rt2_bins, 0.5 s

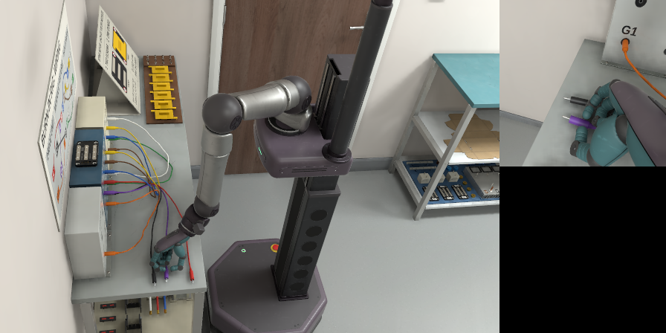R 449 319 7, 2 50 -87, 100 -6 0, 4, tips 18 33 105, 18 61 106, 6 44 73, -10 40 65, -21 40 58. Base. Camera 494 1208 1295, -20 -70 -68, -98 17 11

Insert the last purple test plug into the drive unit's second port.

0 129 127 123 128 128 128 233 128 127 129 128 130 130 129 128 128 128 128 128 128 127 129 128 128 128
